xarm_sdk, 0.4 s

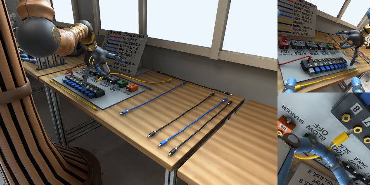R 361 -137 103, 34 -1 -94, 3 100 0, 0, tips 0 -7 164, 138 0 162, -1 8 164, -139 0 161. L 122 297 244, 84 -55 2, -19 -26 95, 195, tips 0 110 179, 110 0 179, 0 -109 179, -109 0 179. Camera -220 -1006 505, 63 64 -44, 72 -70 0
right.set_servo_cartesian([361.0, -136.7, 103.5, 179.8, 20.1, 178.1])
right.set_gripper_position(0)
right.move_thumb(0.0, -7.0, 164.0)
right.move_index(137.9, -0.1, 161.7)
right.move_middle(-0.7, 8.1, 164.2)
right.move_ring(-139.0, -0.3, 161.1)
left.set_servo_cartesian([121.8, 296.7, 244.4, 89.1, -18.9, 57.2])
left.set_gripper_position(850)
left.move_thumb(0.0, 109.8, 178.6)
left.move_index(110.1, 0.0, 178.6)
left.move_middle(0.0, -109.4, 179.4)
left.move_ring(-109.3, 0.0, 179.3)

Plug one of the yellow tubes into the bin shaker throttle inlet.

right.set_servo_cartesian([363.3, -74.4, 102.6, 179.9, 25.7, 180.8])
right.move_thumb(0.0, 4.7, 154.2)
right.move_index(139.3, -0.1, 160.8)
right.move_middle(-0.4, -10.4, 149.0)
right.move_ring(-140.0, -0.3, 160.3)
left.set_servo_cartesian([121.8, 296.7, 244.4, 89.1, -18.8, 57.1])
left.move_thumb(0.0, 110.3, 178.7)
left.move_index(110.2, 0.0, 178.5)
left.move_middle(0.0, -109.8, 179.2)
left.move_ring(-109.9, 0.0, 179.5)
